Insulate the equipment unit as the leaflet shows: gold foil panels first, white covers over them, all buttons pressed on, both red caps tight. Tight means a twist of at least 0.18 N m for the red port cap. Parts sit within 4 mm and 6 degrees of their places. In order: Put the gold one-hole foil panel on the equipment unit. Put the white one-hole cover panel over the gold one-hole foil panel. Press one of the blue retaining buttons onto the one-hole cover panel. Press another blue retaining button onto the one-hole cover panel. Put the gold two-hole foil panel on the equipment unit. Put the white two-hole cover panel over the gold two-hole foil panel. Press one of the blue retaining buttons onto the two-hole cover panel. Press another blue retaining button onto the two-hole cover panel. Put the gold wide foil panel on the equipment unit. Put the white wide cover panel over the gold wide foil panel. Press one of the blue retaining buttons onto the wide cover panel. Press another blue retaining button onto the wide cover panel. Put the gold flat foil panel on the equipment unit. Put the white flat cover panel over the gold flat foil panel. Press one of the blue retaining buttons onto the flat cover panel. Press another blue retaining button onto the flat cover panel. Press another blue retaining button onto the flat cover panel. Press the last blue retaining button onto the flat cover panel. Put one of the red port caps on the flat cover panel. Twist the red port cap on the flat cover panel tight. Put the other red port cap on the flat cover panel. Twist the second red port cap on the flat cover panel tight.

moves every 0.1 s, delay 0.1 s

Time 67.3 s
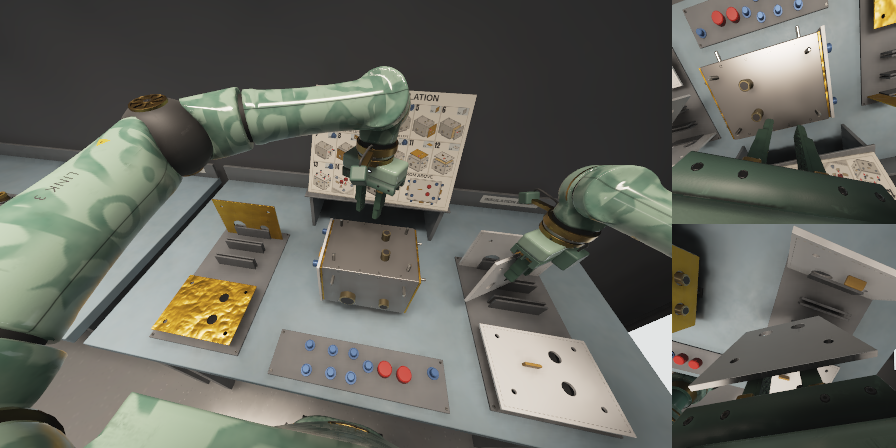C545 R591600312500600501590500543031e628550248 L513580338501600499424501565030e444528315

R452512511500463500500 L441511525500525501500
R453512511500464500500 L441511525500525501500
R453512511500465500500 L440511525500525501500
R459511510500470500500 L441511524500525500500
R468509508500476500500 L442511525501525500500
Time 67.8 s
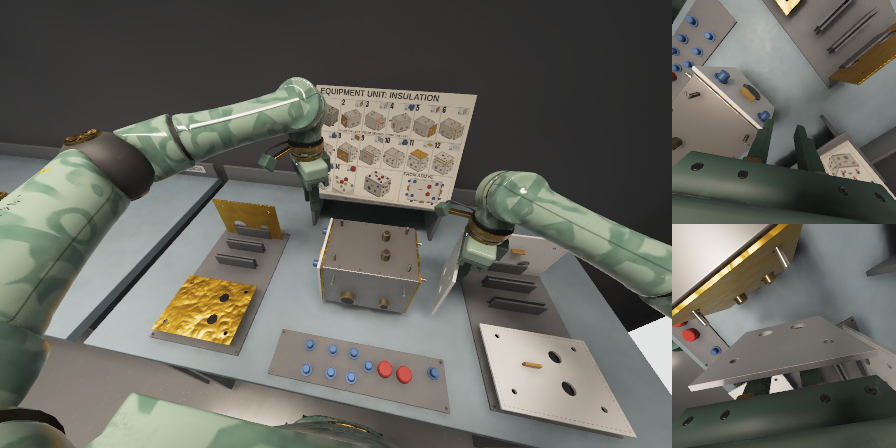C545 R565606318501600500542499591031e614559264 L481586351500600499462501593030e420537313

R481506504500484500500 L442510525501525500500
R491503501500492501500 L442510524501524501500
R497500500 L442511524501521501500
R499499500 L443511524500518501500
L449509522500512500500
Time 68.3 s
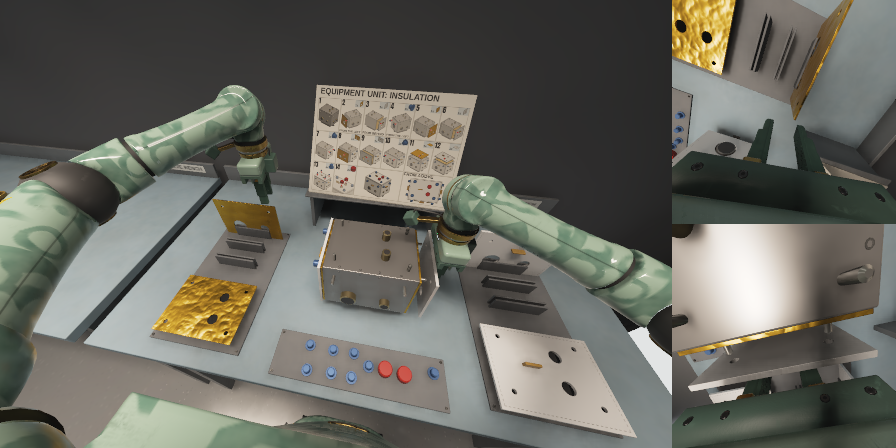C545 R555609320500600500518500598031e607563270 L446592366500600500509500600030e405546307

L458508518501506500500
L473505512
L487502506
hold
hold
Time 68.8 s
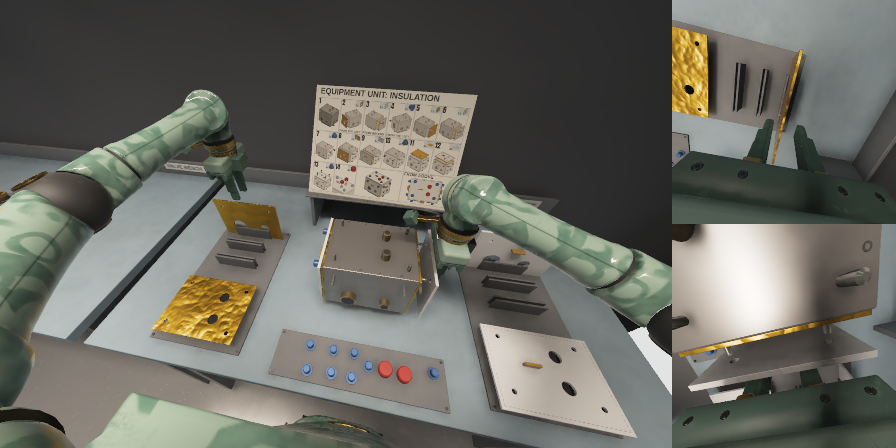C545 R555609320500600500518500598031e608563270 L430596373501600499518500598030e404547306

hold
hold
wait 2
R501500499 L501499500
hold
hold
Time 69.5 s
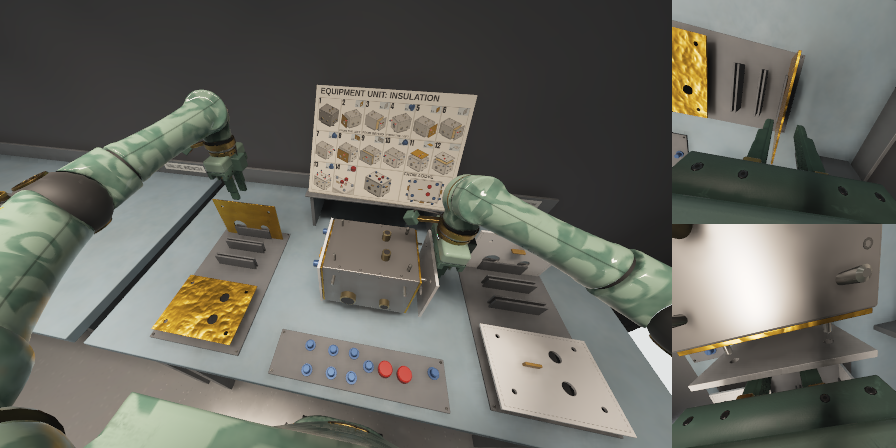C545 R555609320500600500518500598031e608563269 L430596373500600500518500598030e404547306

R500499499
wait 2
R498499500500499501500
R496498501501499502500
R494498501
R494498500500500501500
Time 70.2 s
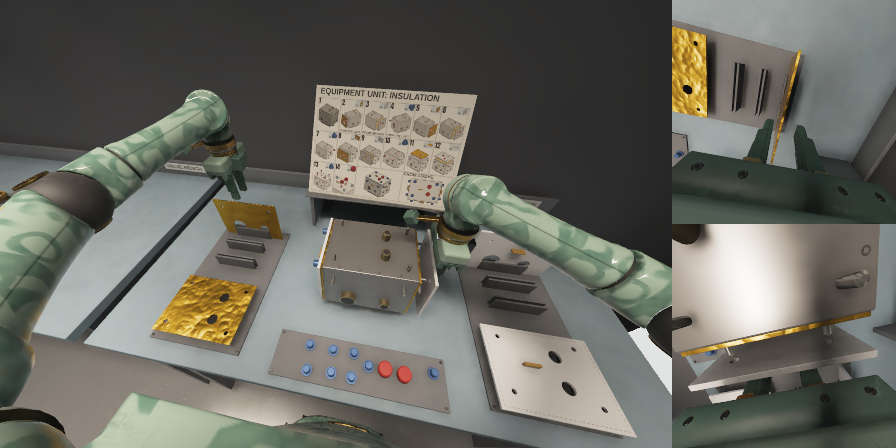C545 R554609320498600501517499599031e608563269 L430596373500600500518500598030e404547306

R494499500500500501500
R494499501
R494500501
R494499501
R494499500
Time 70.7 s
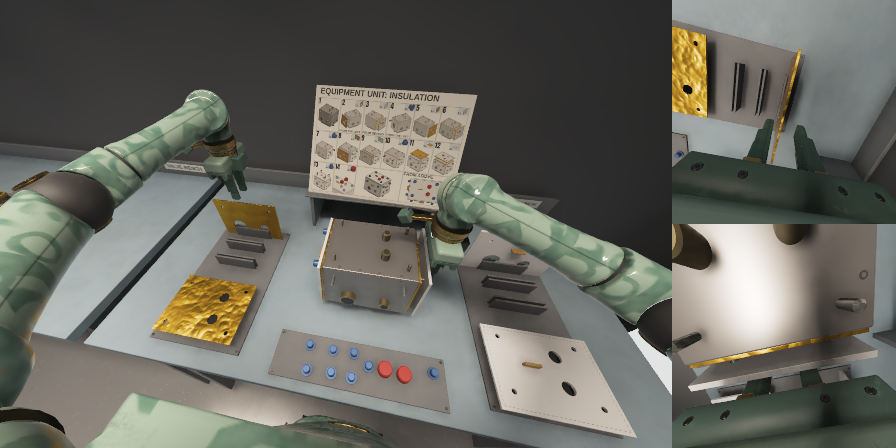C545 R551609321497600501517500599031e606564271 L430596373500600500518500598030e404547306

R494499500
R494499500
R495499501
R495499501
R496499500
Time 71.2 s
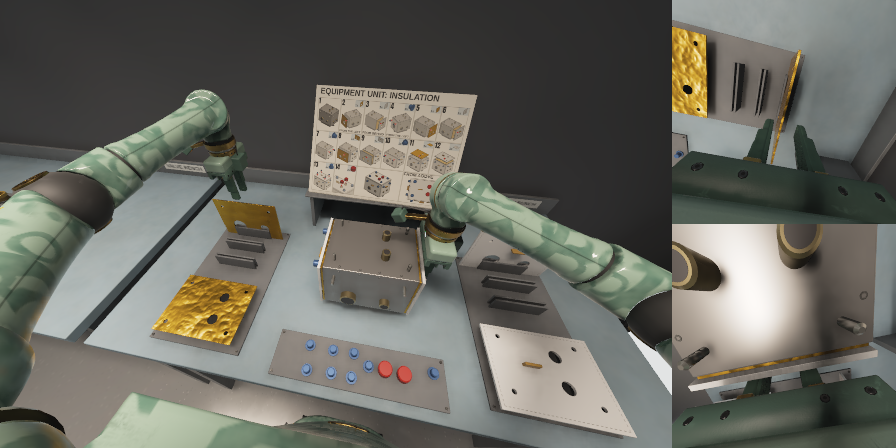C545 R548609322498600501517500599031e604564272 L430596373500600500518500598030e404547306

R495499500
hold
R499499500
hold
hold
R498499499
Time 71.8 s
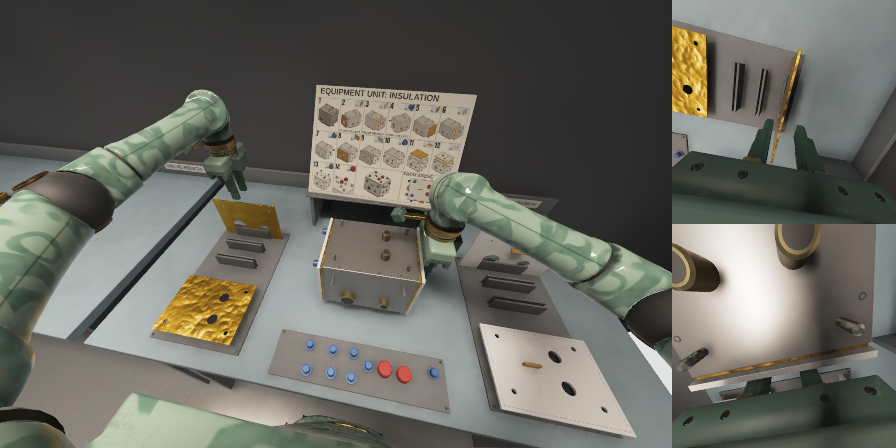C545 R548609322498600501517500599031e603563273 L430596373500600500518500598030e404547306

hold
hold
R499499499
hold
hold
hold
R500499499
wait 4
R500499500500500500515
hold
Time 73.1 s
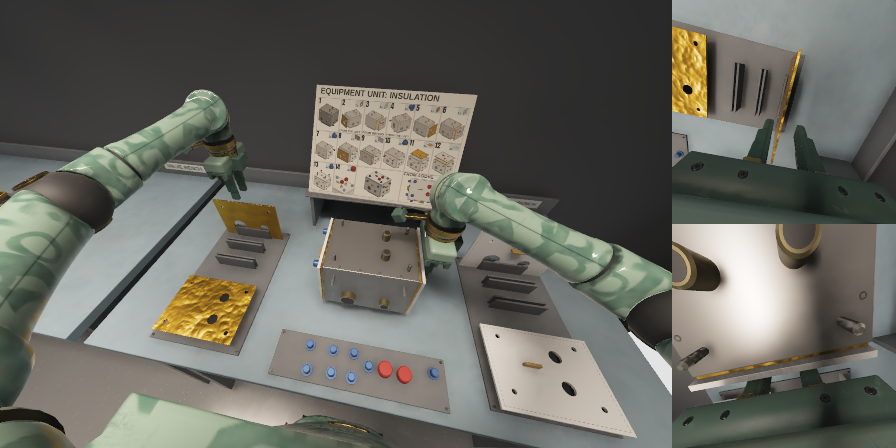C545 R548609322497600501517500599033e604563272 L430596373500600500518500598030e404547306

hold
R500500499
hold
hold
R500498499
R500496499
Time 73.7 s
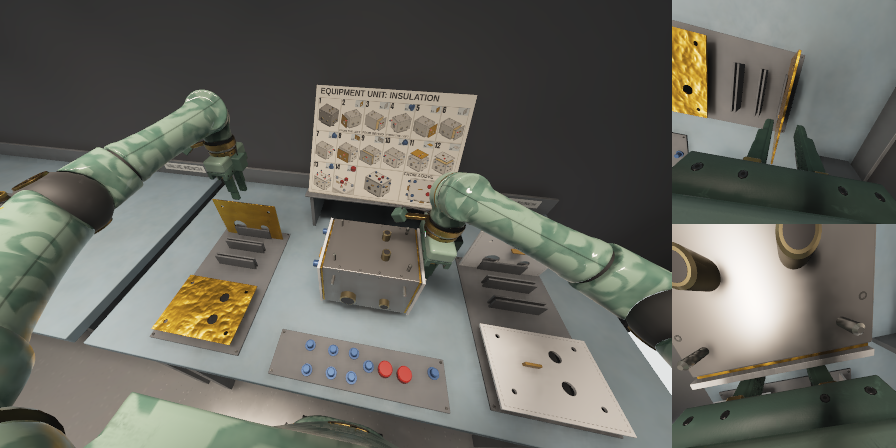C545 R548609322497600501517500599046e604563273 L430596373500600500518500598030e404547306

R503492498500501500500
R508487496500503500500
R513486492500508498500
R515490486500516496500
R516496481501524494500
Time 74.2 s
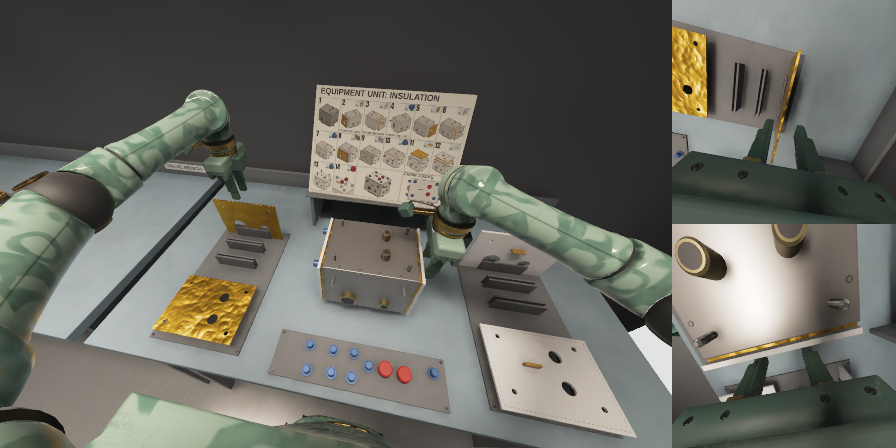C545 R552604319500600501526499597046e609558271 L430596373500600500518500598030e404547306

R515501476502531492500
R515504473502536491500
R515505472503537490500
R514505473505537490482
R514505473507537490500
